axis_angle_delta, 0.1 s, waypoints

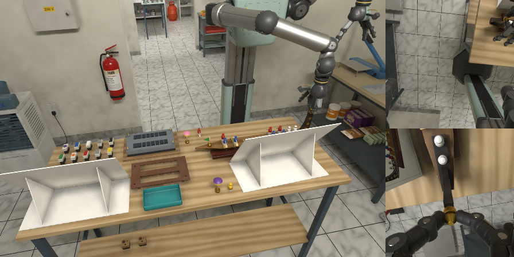R 535 141 204, -5 2 -100, -99 11 5, 9, tips 0 -13 144, 23 86 142, 0 13 146, -23 77 145. L 418 344 496, 0 0 -100, 0 -100 0, 126, tips 0 76 145, 23 -102 129, 0 -74 147, -23 -102 129. Base. Camera 1442 -633 850, -80 15 -58, 20 98 -3

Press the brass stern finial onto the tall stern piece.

right position: 0.0 0.0 -0.4; rotation: -0.29 -0.96 -0.02 0.6; gripper: 0.0; thumb: 0.0 2.2 -1.1; index: 0.0 0.0 0.0; middle: 0.0 -3.5 -2.1; ring: 0.0 0.0 0.0
left position: 0.0 0.0 0.0; rotation: 0.61 -0.72 0.34 0.1; thumb: 0.0 0.0 0.0; index: 0.0 -0.1 -0.1; ring: 0.0 -0.1 -0.1
base: 0.0 0.0 0.0
